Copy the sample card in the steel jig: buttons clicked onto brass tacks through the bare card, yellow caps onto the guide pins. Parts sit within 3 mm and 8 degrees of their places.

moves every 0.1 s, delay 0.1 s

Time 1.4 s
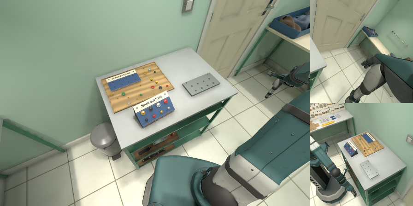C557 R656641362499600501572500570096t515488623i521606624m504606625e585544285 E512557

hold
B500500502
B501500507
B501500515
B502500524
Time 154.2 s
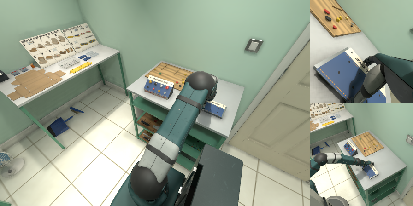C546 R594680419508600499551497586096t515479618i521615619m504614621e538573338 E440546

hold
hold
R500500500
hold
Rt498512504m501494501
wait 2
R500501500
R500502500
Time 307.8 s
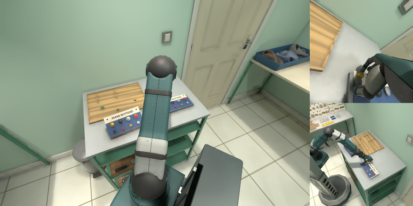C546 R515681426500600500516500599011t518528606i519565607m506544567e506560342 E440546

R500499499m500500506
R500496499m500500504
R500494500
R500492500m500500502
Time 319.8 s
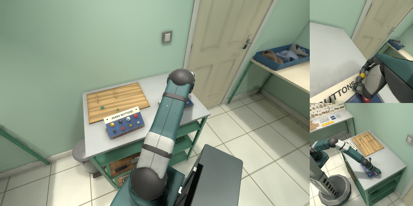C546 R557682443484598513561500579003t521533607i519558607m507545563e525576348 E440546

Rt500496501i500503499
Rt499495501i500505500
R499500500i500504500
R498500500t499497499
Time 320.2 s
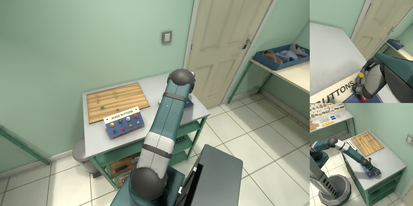C546 R557681443484598513562500579010t520528608i519561607m507545563e524576348 E440546

R498500500t499500498i499502500m500499503
R499500500500500500500t498501498i499502500m500499506
R499500500t498502499
Rm500500506
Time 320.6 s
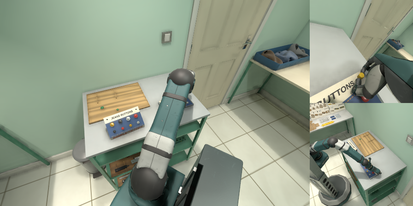C546 R557681443483598513562500579011t519528606i518564607m507544567e524576348 E440546

R500497500i500501500m500500506
R501494500
R501491500m500500503
R501490499
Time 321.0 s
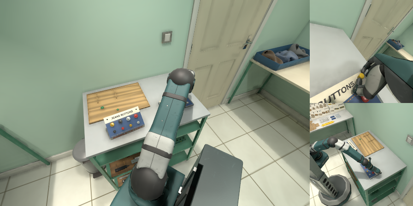C546 R557680443483598513562500579011t518529606i518565607m507544573e524574347 E440546

R500490499499498498500
R500490500498495497500
R500491501496491494500
R500493501495489493500
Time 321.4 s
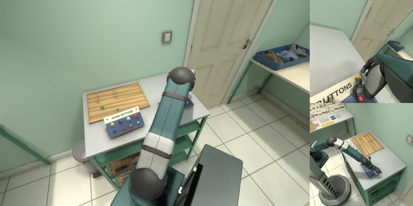C546 R557676443486598510558500582011t518529606i518565607m507544574e524572346 E440546

R500497500496490494500
R499501500497492495500
hold
R500501500
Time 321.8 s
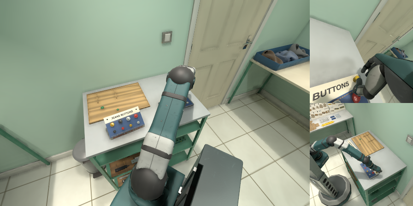C546 R557675443494600503546500589011t518529606i518565607m507544574e523573346 E440546

hold
Rt500505500i501495500
hold
hold
Ri500495500
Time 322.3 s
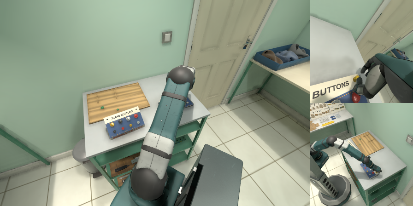C546 R558675443494600503546500589005t518532606i518561608m507544574e523573346 E440546

Rt500501500
Rt500498500i500495500
Rt500496500i501495500
Ri501495500
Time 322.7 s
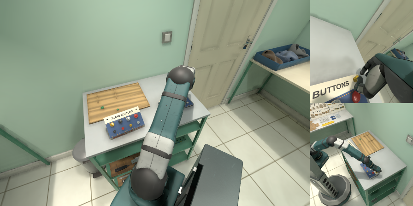C546 R557675443494600503546500589002t518533606i519556608m507544574e523573346 E440546

Ri501495500
Rt500503499i500500499
Rt500505500i500498500
hold
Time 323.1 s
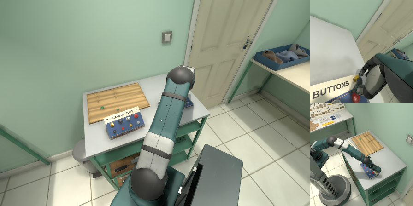C546 R557675443494600503546500589001t518532606i519552607m507544574e523573346 E440546

Rt500504501
Rt500505500
hold
Rt500505500
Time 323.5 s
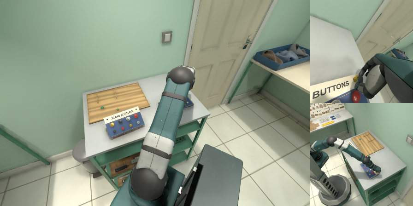C546 R557675443494600503546500589000t518537607i519551608m507544574e523573346 E440546

Rt500505500
Rt500505500
Rt500502498i500497498
Rt501505496i501494496m500500497
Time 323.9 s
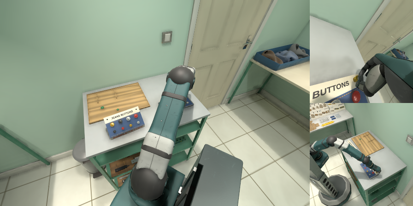C546 R558675443494600503546500589000t517540607i519552608m507544574e523573346 E440546

Rt501507495i502492495
Rm500500497
Rm500500497
R500502500m500500497
R499506500m500500497
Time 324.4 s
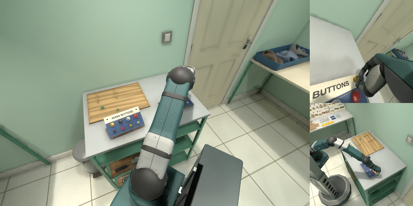C546 R558675443494600503546500589000t518540606i520550607m507544569e523573346 E440546

R499508500m500500497
R500507500m500500497
R500505500m500500497
R500505500m500500497
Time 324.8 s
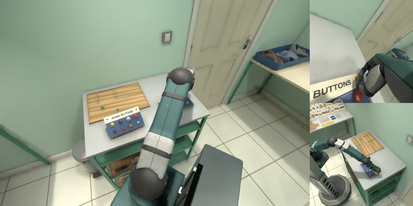C546 R557678443494600503546500589000t518540606i520550607m507544565e524574347 E440546

R500507500m500501498
R500509500m500501498
R500510500
R500510500
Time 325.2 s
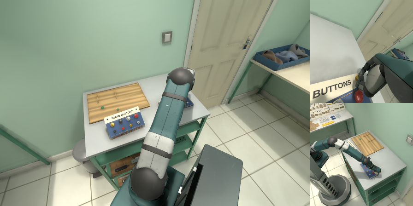C546 R558678443494600504546499589000t518540605i520550606m507545563e524575348 E440546

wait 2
R500505500
R500499500
R500494500
R499489500
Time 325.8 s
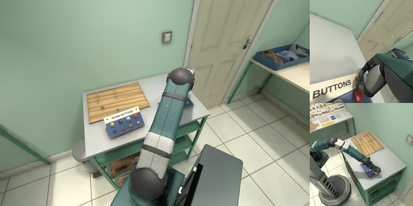C546 R557678443494600503546500589000t518540606i520550607m507545563e523574347 E440546

R499484498
R498480495t501507497i501494497
R496477490t501498505i499503507m500500503
R493474483500499500500t500476517i496527518m499499506
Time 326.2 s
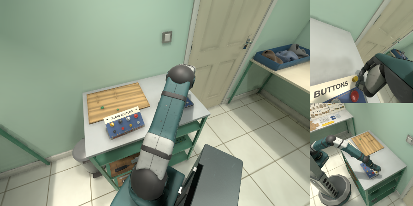C546 R557670441494600504546500589000t518540607i519551609m507545563e522568344 E440546

R490473475499498498500t494462517i496542517m499499510
R488474470498496497500t499462512i497542509m500499508
R487476468498494497500t499474503i499525501m500500506
R487478468498494496500t501486500i500511499
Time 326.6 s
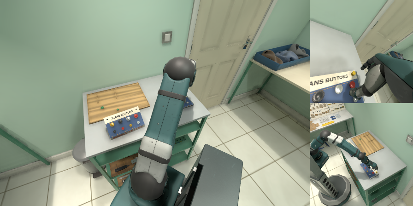C546 R552659429497600502542499591054t516501625i515596626m506543573e518556334 E440546

R489481471498495497500
R491485476
R493489482
R495492486
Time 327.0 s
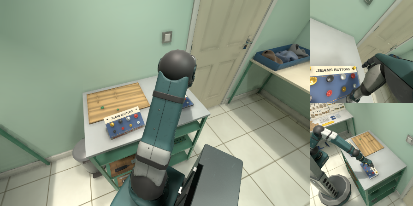C546 R548653419500600501538499593063t515494624i515599625m506544574e514548325 E440546

R497496492
hold
hold
hold
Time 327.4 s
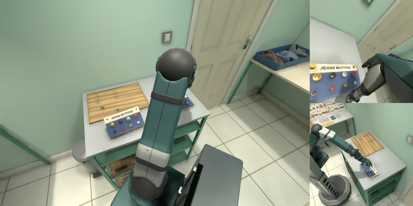C546 R548652417500600500538500593063t515494624i515599625m506544574e514546323 E440546

hold
hold
hold
hold
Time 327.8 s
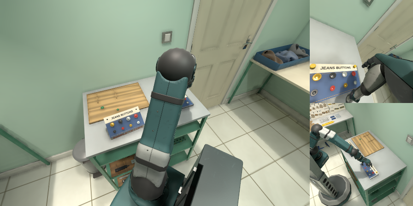C546 R548652417500600500538500593063t515494624i515599625m506544574e514546323 E440546

hold
hold
hold
hold
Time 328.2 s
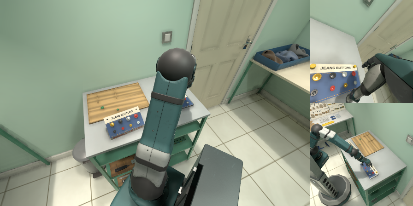C546 R548652417500600500538500593063t515494624i515599625m506544574e514546323 E440546

done
